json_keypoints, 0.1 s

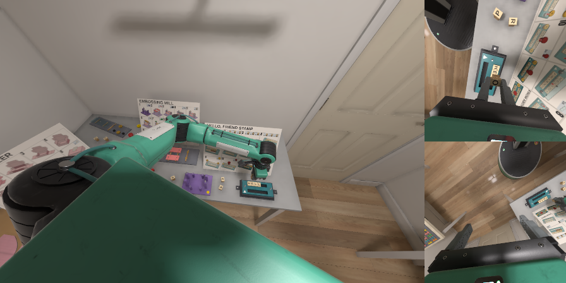R 407 -412 494, 0 0 -100, 0 100 0, 110. L 496 -2 146, -1 0 -100, 89 45 -1, 23. Base. Head 29 52. Camera 122 34 821, 54 30 -78, 48 -88 0
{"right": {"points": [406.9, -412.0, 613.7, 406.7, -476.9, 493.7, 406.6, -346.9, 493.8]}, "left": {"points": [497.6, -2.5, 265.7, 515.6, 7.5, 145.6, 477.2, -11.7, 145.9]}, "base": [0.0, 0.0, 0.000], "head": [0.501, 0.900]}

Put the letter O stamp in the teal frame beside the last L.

{"right": {"points": [407.1, -411.8, 613.8, 406.7, -476.7, 493.7, 406.7, -346.7, 493.8]}, "left": {"points": [516.3, -43.5, 251.8, 525.3, -39.7, 131.8, 507.0, -47.6, 131.8]}, "base": [-0.1, -0.1, 0.000]}
